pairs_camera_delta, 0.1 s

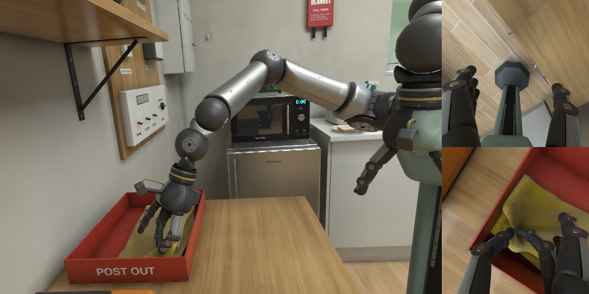R -132 217 614, -29 96 3, -54 -19 82, 1, tips 0 -10 146, 23 79 145, 0 9 148, -23 77 145. L 304 82 438, 7 96 26, -67 -14 73, 126, tips 0 76 145, 23 -74 147, 0 -74 147, -23 -74 147. Camera 414, -7 -96 -26

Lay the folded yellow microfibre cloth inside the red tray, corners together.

R: position x=+0 y=-7 z=+0 rotation rx=-6.0 ry=-1.1 rz=-4.0 grip=-1 thumb thumb_x=+0 thumb_y=+33 thumb_z=-22 index index_x=+0 index_y=+0 index_z=+0 middle middle_x=+0 middle_y=-48 middle_z=-38 ring ring_x=+0 ring_y=+0 ring_z=+0 | L: position x=+0 y=+0 z=+0 rotation rx=+0.0 ry=+0.0 rz=+0.1
